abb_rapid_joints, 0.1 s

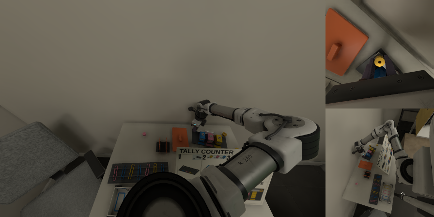R joints 67 104 -121 98 -79 58 -27, 705 -225 43, 1 0 -100, 77 -63 1, 27. Torso joints 681. Base. Camera 251 2 695, 71 2 -71, 2 -100 0
MoveAbsJ [67.4,103.6,-120.6,97.5,-78.9,58.3,-27.3], vmax, fine, tool0;
g_MoveTo 26.7;
Set_torso [681.0];
Set_base [0.0,0.0,0.0];

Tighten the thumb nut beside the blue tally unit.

g_MoveTo 41.7;
Set_base [-0.1,0.0,0.0];
